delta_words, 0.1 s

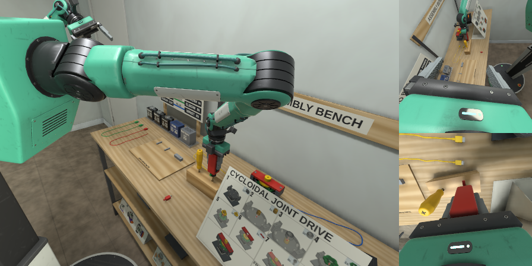R 85 551 695, 0 100 1, 72 1 -69, 42. L -436 119 962, 74 57 -37, -63 37 -68, 110. Base. Camera 721, 2 50 87, 100 -4 0

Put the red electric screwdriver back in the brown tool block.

R down 5 tipaway 0 close 10 L left 1 tipaway 0 B500500500
